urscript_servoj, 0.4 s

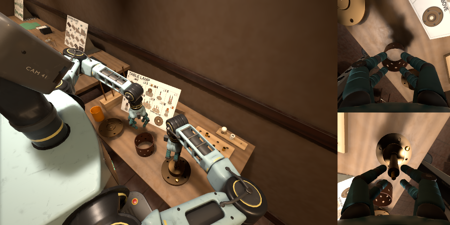R joints 76 22 -96 105 -106 83 51, 384 -14 184, 0 0 -100, -83 -56 0, 28, tips 19 -22 131, 19 22 131, -19 22 131, -19 -21 131. L joints 84 72 -107 133 -107 75 46, 336 241 190, 0 0 -100, 96 -30 0, 27, tips 19 22 131, 19 -21 131, -19 -21 131, -19 21 131. Torso joints 790. Base. Camera 132 -285 857, 42 55 -72, 81 -59 2
servoj([1.3260, 0.3795, -1.6752, 1.8303, -1.8485, 1.4439, 0.8923]) # right
rq_move(192) # right
set_thumb([0.019, -0.022, 0.131]) # right
set_index([0.019, 0.022, 0.131]) # right
set_middle([-0.019, 0.022, 0.131]) # right
set_ring([-0.019, -0.021, 0.131]) # right
servoj([1.4664, 1.2600, -1.8664, 2.3211, -1.8729, 1.3055, 0.8054]) # left
rq_move(194) # left
set_thumb([0.019, 0.022, 0.131]) # left
set_index([0.019, -0.021, 0.131]) # left
set_middle([-0.019, -0.021, 0.131]) # left
set_ring([-0.019, 0.021, 0.131]) # left
set_torso([0.790])
set_base([0.000, 0.000, 0.0000])

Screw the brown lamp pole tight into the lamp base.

servoj([1.3250, 0.3760, -1.6706, 1.8256, -1.8463, 1.4491, 0.9212]) # right
rq_move(222) # right
set_thumb([0.019, -0.016, 0.130]) # right
set_index([0.019, 0.015, 0.130]) # right
set_middle([-0.019, 0.016, 0.130]) # right
set_ring([-0.019, -0.015, 0.130]) # right
set_index([0.019, -0.022, 0.131]) # left
set_base([0.000, 0.000, -0.0001])
